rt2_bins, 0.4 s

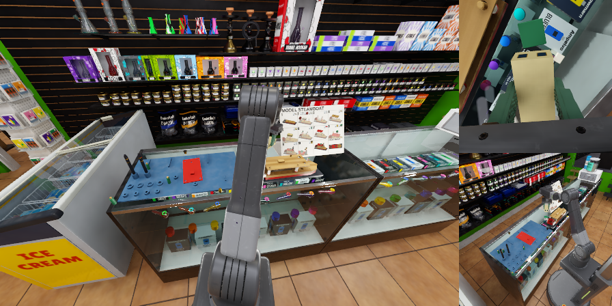R 668 -162 121, 0 0 -100, 67 74 1, 41. Head 4 36. Camera -80 5 579, 81 6 -59, 7 -100 0

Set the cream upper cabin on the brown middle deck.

0 80 110 139 128 129 68 183 128 128
